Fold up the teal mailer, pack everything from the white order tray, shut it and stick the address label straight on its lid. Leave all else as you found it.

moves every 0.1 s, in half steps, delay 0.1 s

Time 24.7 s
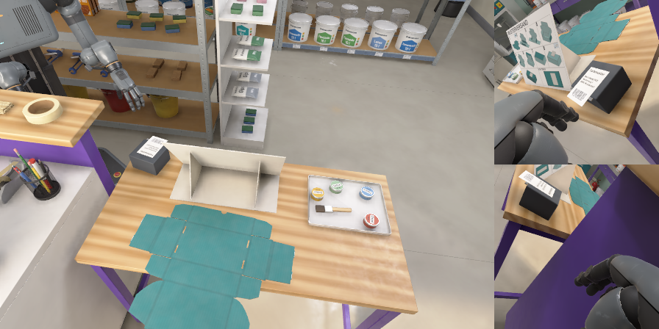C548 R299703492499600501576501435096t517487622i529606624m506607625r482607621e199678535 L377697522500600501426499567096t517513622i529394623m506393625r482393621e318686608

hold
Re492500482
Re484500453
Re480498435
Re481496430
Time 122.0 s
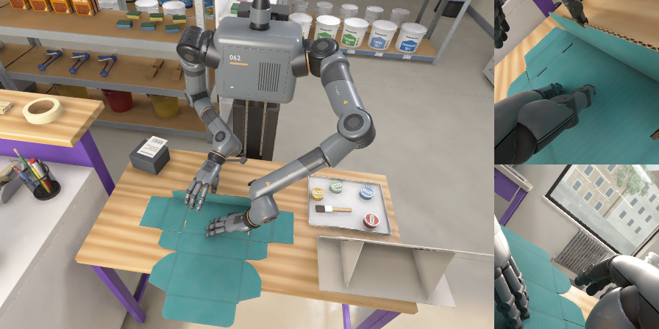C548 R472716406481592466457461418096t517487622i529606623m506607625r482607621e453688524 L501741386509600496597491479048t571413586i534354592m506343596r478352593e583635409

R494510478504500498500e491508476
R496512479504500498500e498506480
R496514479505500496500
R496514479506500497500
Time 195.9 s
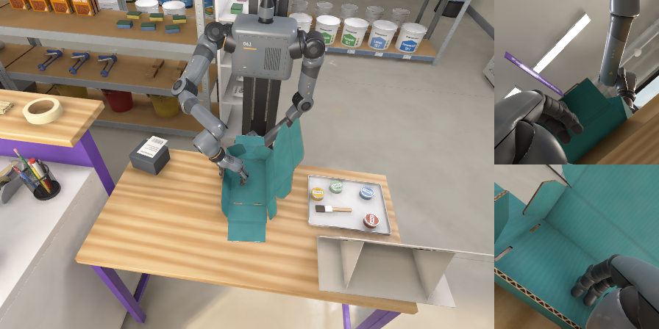C548 R494734450496600499600504495065t517506623i527587625m506588624r484588621e440686530 L513757511496505400500600505058t517490624i527416625m506416625r484416621e582723568

L503460499
L500458500
L498460499500500500500
L499460497
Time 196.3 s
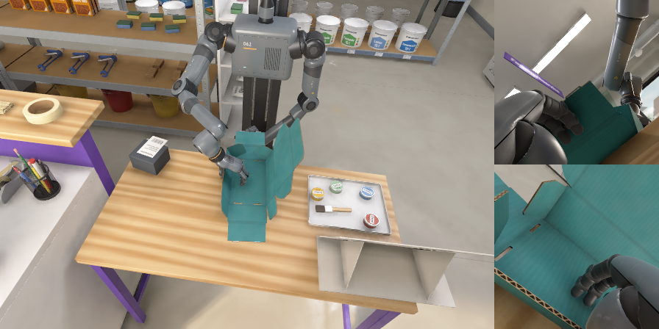C548 R494734450496600499600504495065t517506623i527587625m506588624r484588621e440686530 L513748511496505400500600505058t517490624i527416625m506416625r484416621e589723568

L501460494
Ri500501500 L501460491
L499462486
L499464483e513498498
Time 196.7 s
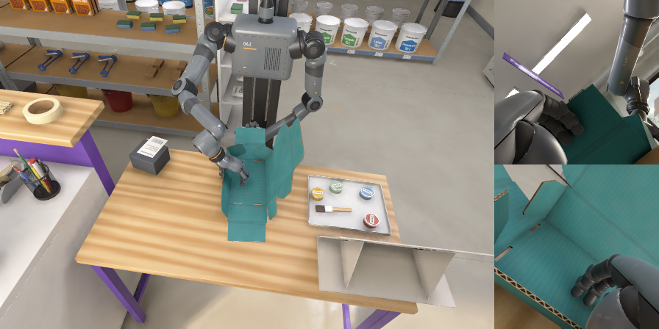C548 R494734450496600499600504495065t517506623i527587625m506588624r484588621e440687530 L513739509497505400500600505057t517490624i527416625m506417625r484416621e594722568

L498464480m500498500
L498466480
L500466477
L499468474m500498500
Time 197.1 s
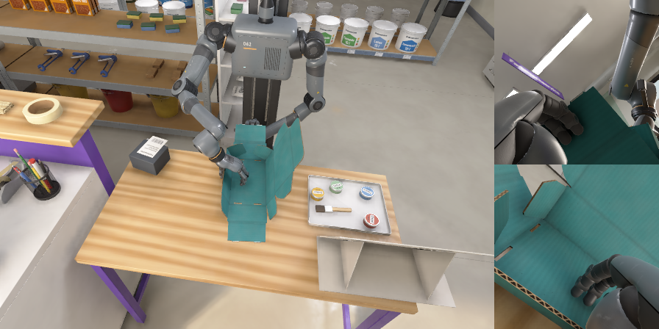C548 R494734450496600499600504495065t517506623i527588625m506588624r484588621e440687530 L512731505497505400500600505057t517490624i527416625m506416625r484416621e597722567

L499472469
Rm500503502 L499476467m500499500
L500476465m500501500
L501478463
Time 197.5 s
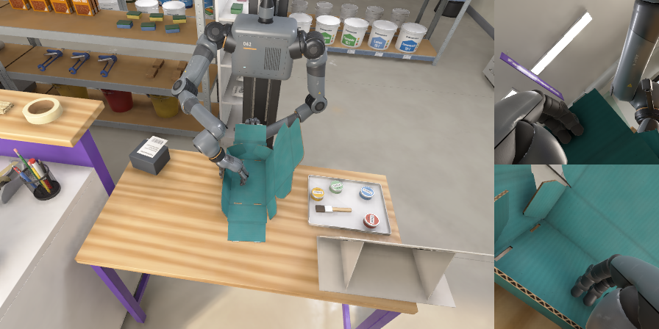C548 R494734450496600499600504495065t517506623i527588625m506588625r484588621e440687530 L512725499497505400500600505058t517490624i527417625m506415625r484416621e598721564

L499482462504500500500
L498486460507500500500
L499488458509500501500i500499500
L500490461510500499500
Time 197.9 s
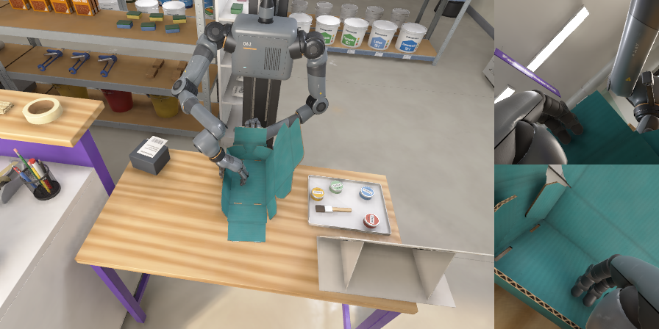C548 R494733450496600499600504495066t517506623i527588625m506588625r484588621e440687530 L512721491497508400500600508058t517490624i527416625m506416625r484416621e599720560

Rm500503500 L499494474507500500500
hold
Rm500504500
hold
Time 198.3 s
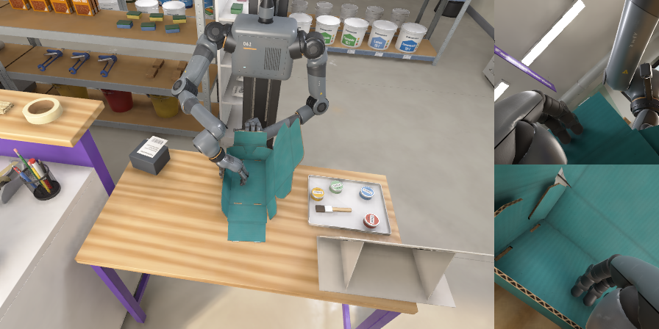C548 R494734450496600499600504495066t517506623i527588625m506588624r484588621e440687530 L512720486497512401500599512058t517490624i527416625m506416624r484416621e599720559

Rm500503501 Lt500503500i500497500m500497500r500497500
Ri500499500 L501498491491500499500t500506500i501493500m500494500r499494500
L501494482483500501500t500506500i501492500
L501492479486500501500m500496500
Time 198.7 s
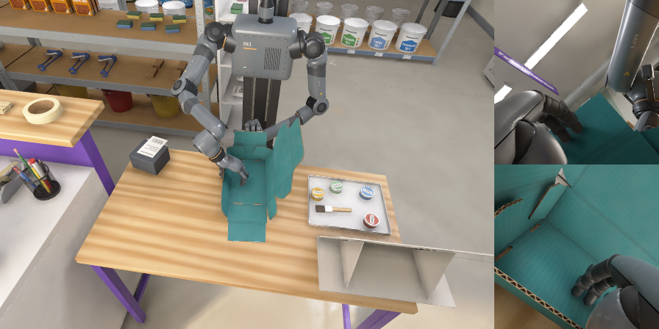C548 R494734450496600499600504494066t517506623i527588625m506588624r484588621e440687530 L512719486497507400500600507065t517494624i527411625m506413624r484412621e599720558

L500490481i500499500m500497500
L499488483507500500500i500502500
L499484483519500500500
L500488484522500499500
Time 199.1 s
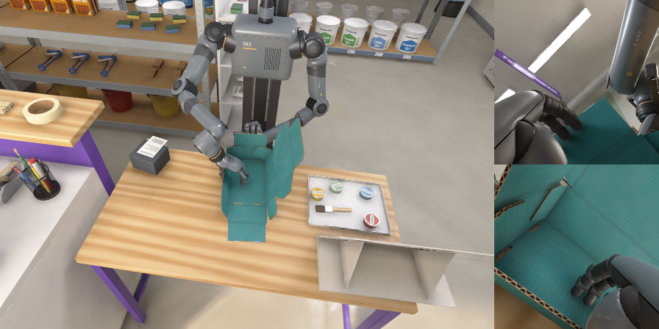C548 R494734450496600499600504495066t517506623i527588625m506588624r484588621e440687530 L512716482497507400500600507071t517497624i528409625m506410624r484410621e598719555

L499492486522500499500
Rt501499500 L499494486523500500500
L499496486523500500500m500499501
L499498486522500499500
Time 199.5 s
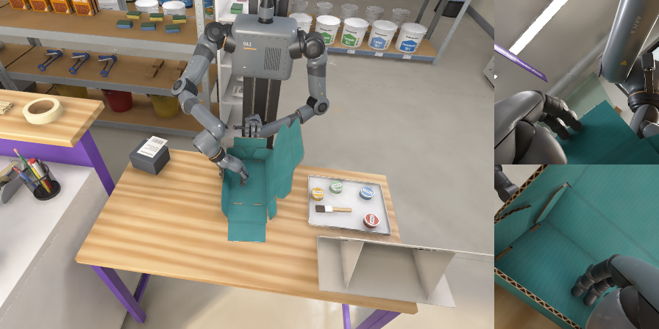C548 R494734450496600499600504494066t517505623i527588625m506588624r484588621e440687530 L511715479497524403501597524071t517497624i527410625m506409624r484410621e599720558

L499498486522500499500m500500501
Rt500500501 L500498488523500500500
L500498488523500500500
L500500488522500499500m500501500
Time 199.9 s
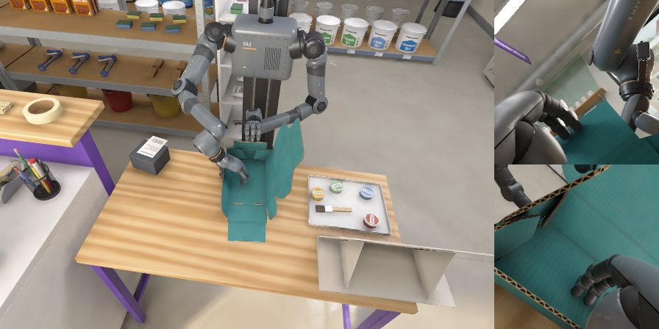C548 R494734450496600499600504495067t517505624i527588625m506588624r484588621e440686530 L511715477497540408501592540071t517497624i527410625m506409625r484410621e598721562

L500500488522500499500
Ri500499501 L500500488523500500500m500501499
Rt500501500 L500500488523500500500
L500502488522500499500
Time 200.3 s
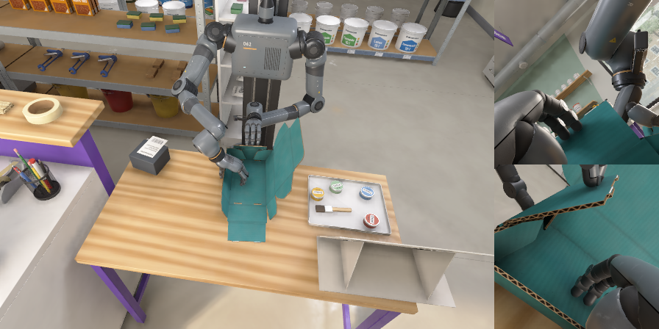C548 R493734450496600499600504495067t517504624i527588625m506589625r484588621e440686530 L511715475497555417502584555071t517497624i527410625m506409624r484410621e595722565

Rt500502499i500499500m500502501 L500504488522500499500
L500502488523500500500e480504502
L499502490522500499500m500501501e489502487
Rm500502501 L500502493514500499500e495500485
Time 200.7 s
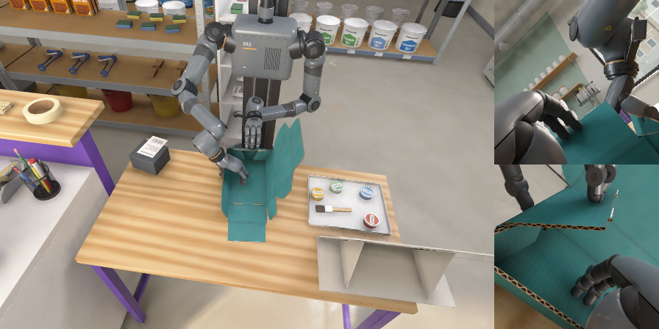C548 R494734450496600499600504494065t517506623i527587625m506588625r484588621e440687530 L511716474497568427502573568070t517497624i527410625m506410624r484410621e591723567

Rt500499500i500500499
hold
L499502497
Lt500498500i500502500m500503500r500502500
L500502493510500499500t500496500m500501500e499498486
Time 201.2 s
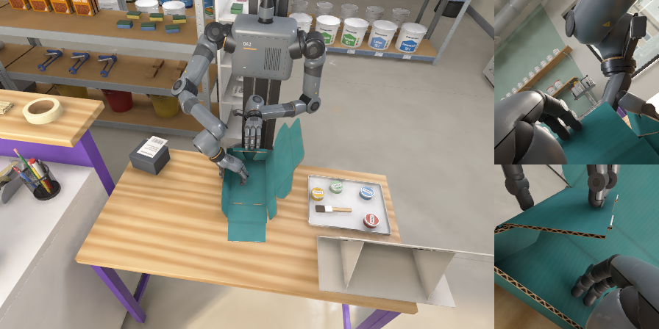C548 R494734450496600499600504494065t517506623i527587624m506588625r484588621e440687530 L511716474498571430503570571070t517497624i527410625m506410625r484410621e590723565

L501504491519500500500t501489500i500506500m500503499e498496471
L499504490522500499500t501483499i499509500m500506499e500496465
L499506490522500499500t500502500i500499500m500502500e497496466
L501510491523500500500e491498476
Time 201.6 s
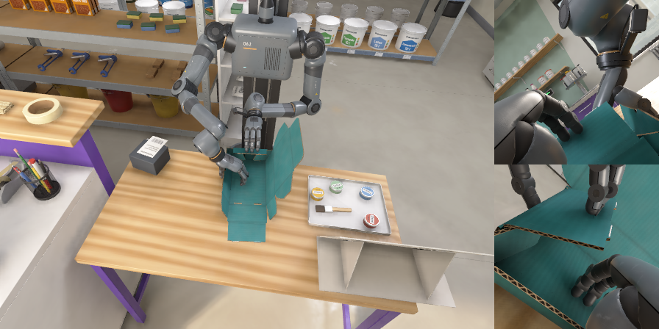C548 R494734450496600499600504494065t517506623i527587624m506588625r484588621e440687530 L511716473498579439503561579056t517486624i527415625m506413624r484412621e590722560

L501512491523500500500t500510500e491496476
L500514493524500498500t500505500m500499501e496494472
Rm500502500 L501516494524500498500t500501500e494494475
L500518493523500500500e494496475
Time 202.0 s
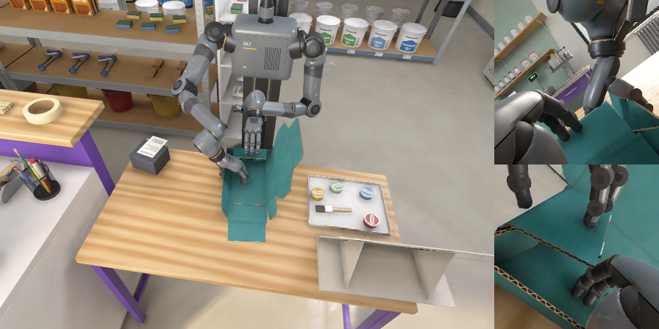C548 R494734450496600499600504494065t517506623i527587624m506588625r484588621e440687530 L511718473499588453504547588067t517496624i527412625m506412624r484412621e589721554

L500520493522500499500e498494471
L500522493517500499500m500500502e500494481
L500522493
Li500501500m500501503
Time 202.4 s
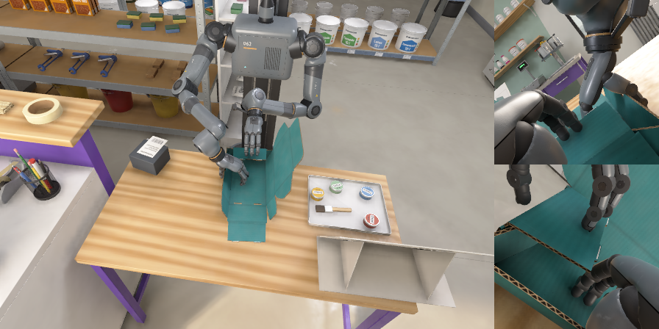C548 R494734450495600499600504494065t517506623i527587624m506589624r484588621e440687530 L511718473499592461504539592067t517495624i527412625m506411623r484412621e588719549

hold
Ri500501501 L500522493504500500500m500501503
Rm500501501 L501518494493500500500
L500512496481500500500m500501503
Rt500499501 L500506496476500502500
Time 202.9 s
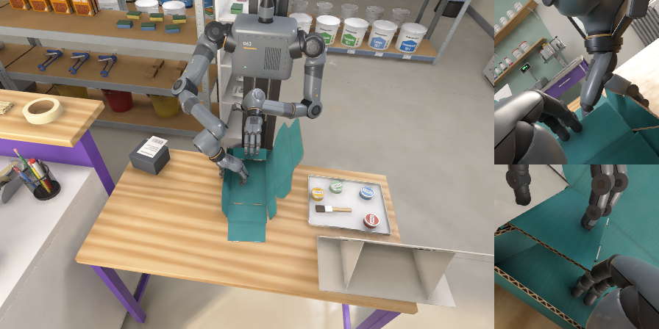C548 R494734450496600499600504494065t517506623i527587625m506589624r484588621e440686530 L511718473499590457503543590066t517495624i527412625m506412625r484412621e589719549

L502500497473502503500
L502494501469502501500
Ri500502500 L500492507468500502500m500500499
Rt500501500 L499496513468500502500e526494499
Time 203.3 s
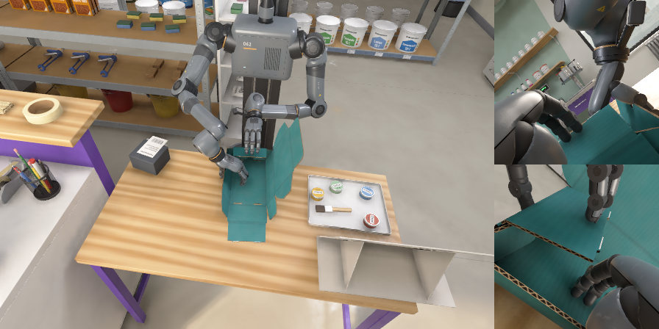C548 R494734450496600500600504495067t517504624i527587625m506589625r484588621e440686530 L511717472499579438504562579066t517495624i527412625m506412627r484412621e595719551

L500502516467500501500e527494497
Ri500502499 L501506517467500501500m500501499e522494499
Rt500501499m500500501 L500510519468500502500t500499500e518494497
L500512519468502502500m500501499e513496494
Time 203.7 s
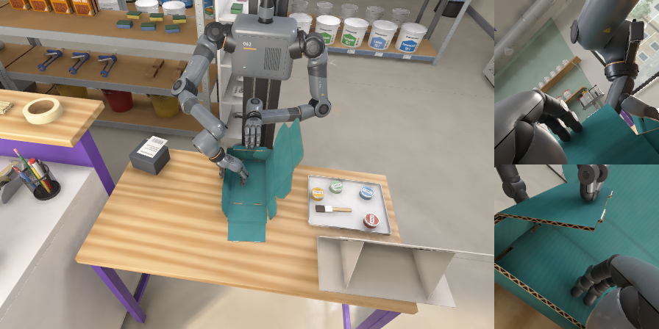C548 R494734450496600500600504495066t517505624i527587625m506589625r484588621e440686530 L511716476498561421502579561067t517495624i527412625m506412626r484412621e600718550

L500512519467502501500t500499500m500500499e509496493
Ri500499501 L499512521467500501500t500499500e502496492
L498512522467500501500
Ri500499500 L500512523467500501500
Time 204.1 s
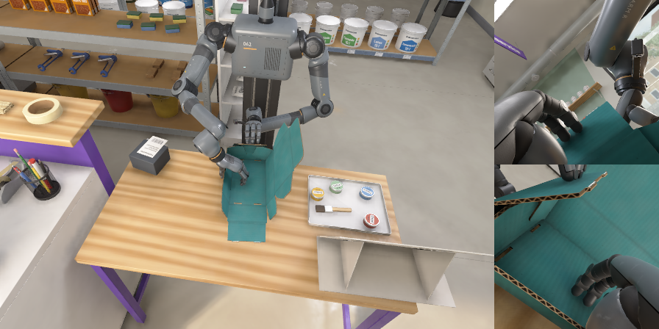C548 R494734450496600499600504495066t517506623i527589624m506588625r484588621e440687530 L512718480497540408501592540066t517495624i527412625m506412624r484412621e602717549

Ri500499500 L499514525468500502500
L500514523468500502500
L499514521468500500500
L500514519468500500500
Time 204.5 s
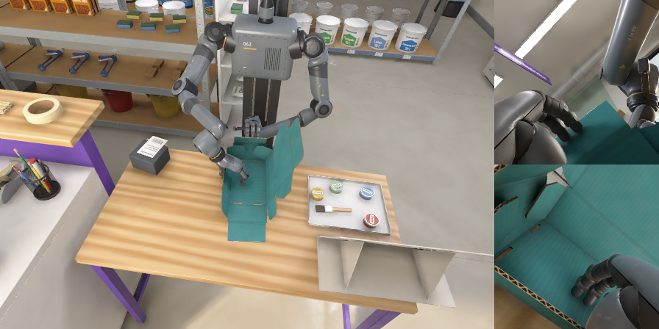C548 R494734450496600499600504495065t517506623i527588625m506588625r484588621e440687530 L512719485497515401500599515066t517494624i527412625m506412624r484412621e600717548

L499516518469500501500
Rm500502501 L500518516468500502500
L500516516471500502500
Rm500502500 L499510509483500501500
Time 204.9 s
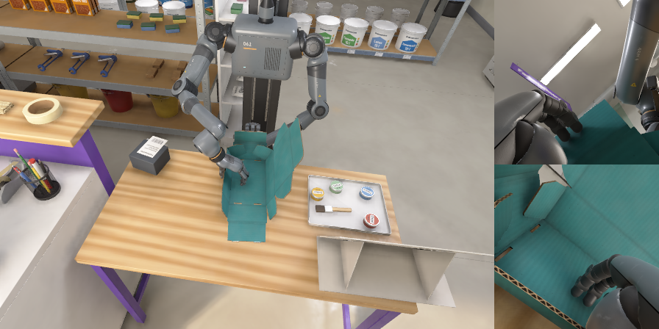C548 R494734450496600499600504495065t517506623i527588625m506588625r484588621e440687530 L512722490497490401499600490066t517494624i527412625m506412624r484412621e595717545

hold
L501500498500500500500
hold
Ri500498500 L505500499503502499500t500498500i500503500m500503500r500503500
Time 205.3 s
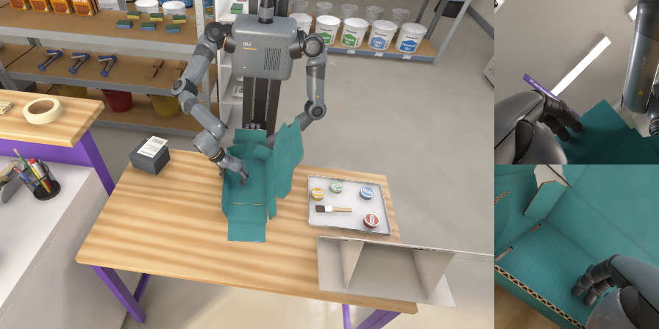C548 R494734450496600499600504495066t517506623i527589625m506588624r484588621e440687530 L512722491497482402499598482066t517494624i527412625m506412624r484412621e593717544

L534500506513510498500t500492500i499508500m500508500r501509500
L564500514521520496500t500488500i499512500m500512500r501512500
R497510501501502505500m500501501 L576500517525524496500t500489500i499512500m500512500r501512500
L575502512526524499500t500490500i499512500m500512500r501512500
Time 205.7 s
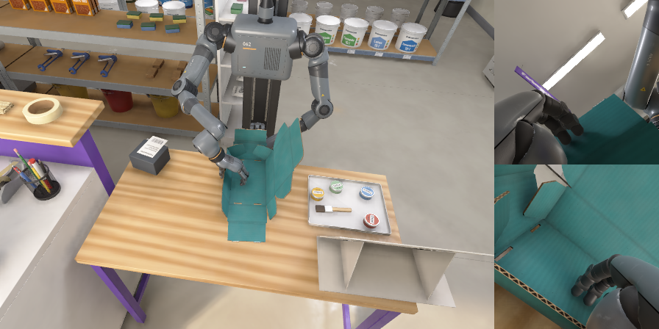C548 R494734450496600500600504495066t517506623i527589625m506588624r484588621e440687530 L518723493489491401499600491052t517488624i527420625m506419624r484419621e605715546

R497510501501500505500 L564504498526522504500t500491500i499505500m500506500r500505500
R497510501501500505500 L556504484528518507500t500492500i499505500m500505500r500505500
R497510501501500505500 L554504479529518510500t500497500m500503500r500503500
R497510501500500507500 L556504480529518510500m500501500
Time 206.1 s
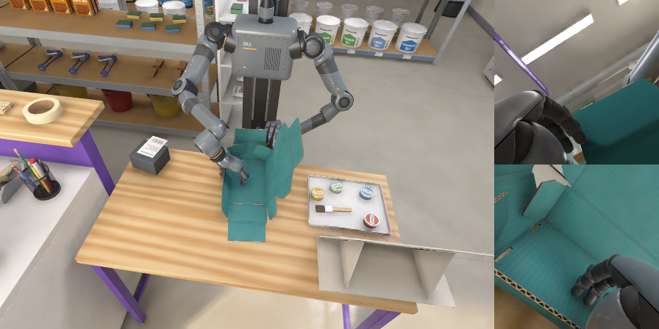C548 R494733450494600500600506494065t517506623i527588625m506588624r484588621e441686529 L533724493472512405498599513030t517476624i526430625m506430624r485429621e625704547

R497510501500500507500i500498499 L555504481527518509500t500492498i500506499m500503500
R496510500502500508500m500502501 L550504478527516509500t501486497i499508498m500504499
R496510500i500497500 L535508465527516509500t500499500i500499500m500501500
R497510501502500508500t500499501i500500501 L517510452525516508500t500505501
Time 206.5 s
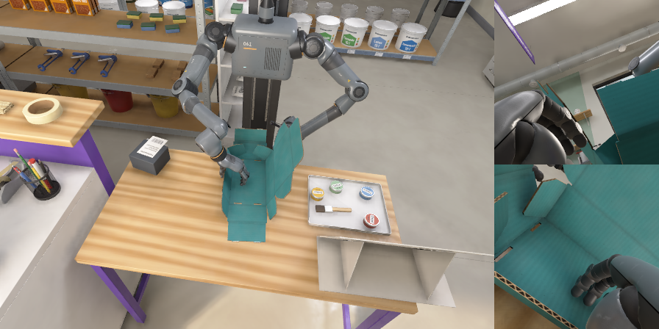C548 R494733450491600500599509494065t517506623i527587624m506589624r484588621e441686529 L544725490458529414494594535018t517469622i525436624m506433624r486432621e638690548

R497510501502500508500i500501501 L498514441524516507500i500495501
R497510501502500508500i500502500 L488516437524514507500e496480467
R497510501501500510500 L486514445519512507500
R497510501501500510500t501501500i500502500m500500501 L482508459516508505500
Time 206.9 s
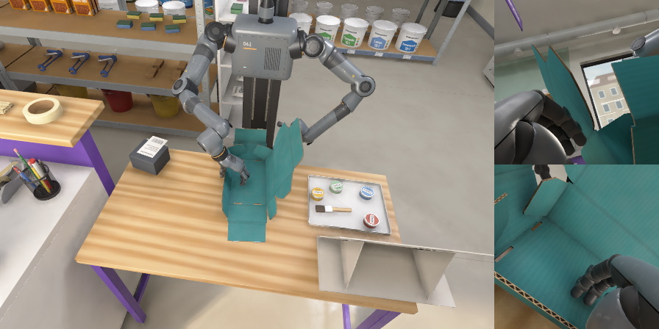C548 R494733450488599500599512495066t516505624i527586625m506589624r484588621e441685528 L544729478446541427494585553024t517473623i525433625m506433624r486432621e640683543

R497510501502502508500 L480502479509504501500
R497510501502502508500i500502500 L480496495503502499500
R499510502t500501499m500499501 L479492499
R499510502502500508500 L477492500
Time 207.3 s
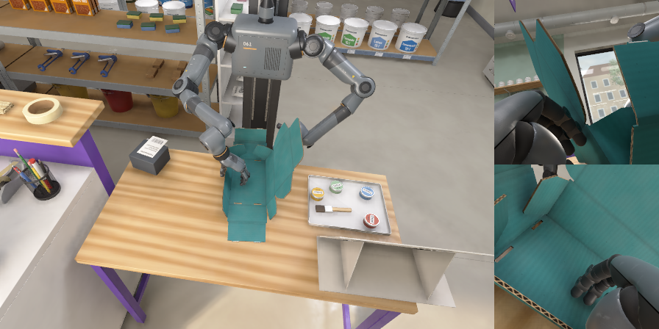C548 R494732450484599500599516494066t517505624i527587625m506590625r484588621e442684528 L540729473442545432494581559025t517474623i525432625m506433624r486432621e639683539

L477492500
R497510501503500506500i500503500m500499501 L479494499
Rm500499501 L487496499
hold
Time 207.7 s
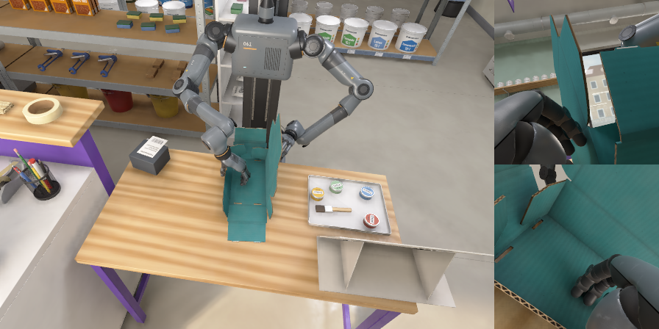C548 R494732450481598500598519495065t517506623i527587625m506589625r484588621e442684527 L536728474442545432494581559024t517474623i525433625m506433624r486432621e637685539

hold
Rt502510501
Rt504525500
Rt504527499
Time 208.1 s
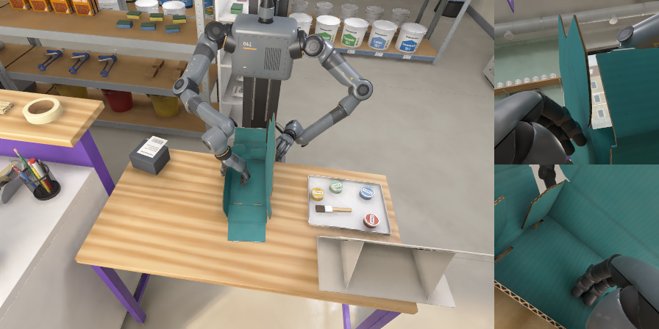C548 R494732450481598500598519495061t518510624i527588625m506589625r484588621e442684527 L535727474442545432494581559024t517474623i525433625m506433624r486432621e637685539

Rt504527497m500498501
Rt504524495
Rt503516496 Li500499500
Rt502512496m500498501
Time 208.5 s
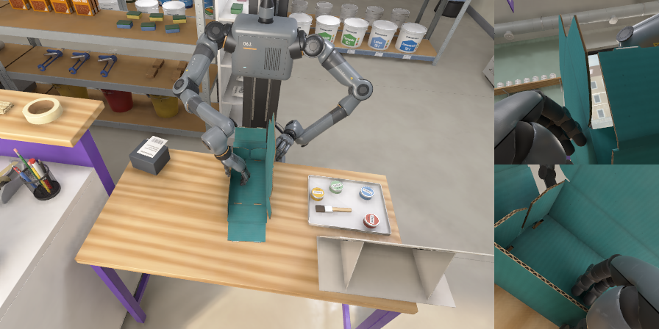C548 R494732450481598500598519495038t521535623i527590625m506590625r484588621e442683527 L535727474442545432494581559024t517474623i525433625m506433624r486432621e637685539

hold
hold
L524500519t500506500i501492500m500494500r499494500
L548498540t500512500i501485500m500488500r499489500
L544498547494494499500t500516500i502484500m500484500r499484500
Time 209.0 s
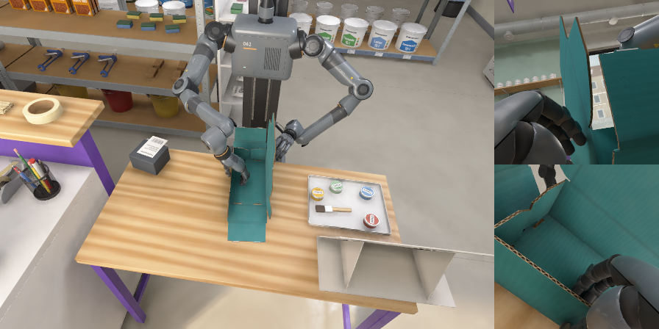C548 R494732450481598500598519495037t521536622i527590625m506590625r484588621e442683527 L537727475442545432495581559027t517475623i526431625m506432624r485431621e638684540

L526498543485490498500t500518500i501484500m500483500r498483500
L507498539479486497500m500488500e492526514
L496498537474480496500i500495500
L492498537471478494500
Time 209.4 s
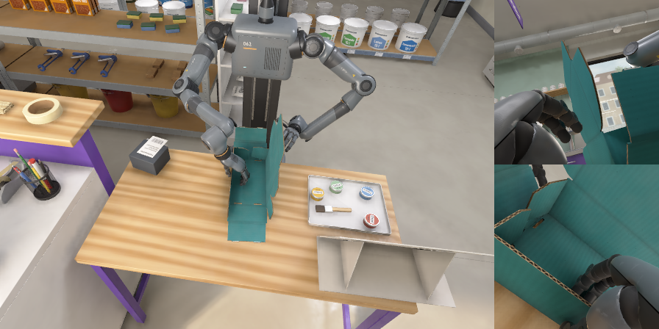C548 R494732450481598500598519495036t521536622i527590625m506589625r484588621e442684527 L544726485448539424492586550066t517494624i527411625m506412624r484412621e641684545

L490498536471480494500
L483498532471480494500
L477498528472478493500
L461498519474480494500
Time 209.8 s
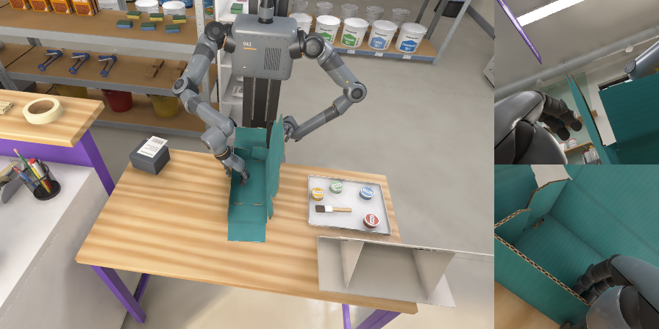C548 R494732450481598500598519495036t521536622i527590625m506589625r484588621e442684527 L542725493463522410490596528070t517497623i528410625m506410624r484410621e634695549

L445500511473480495500
L438500507471480494500
L437498505472480493500
L436498499474482494500
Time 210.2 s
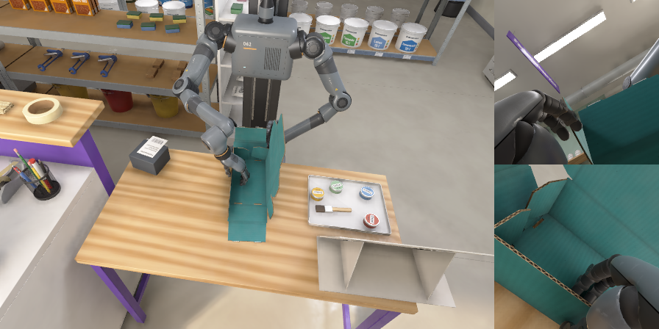C548 R494732450481598500598519495036t521536622i527590625m506589625r484588621e442684527 L532724496479503402492600504070t517497623i528410625m506410624r484410621e620708549

L433498495475482495500
L428498485478482494500
R502512504501502503500m500500501 L426496472481486493500
Rt506512496i500502500 L452498474490492494500i500503500
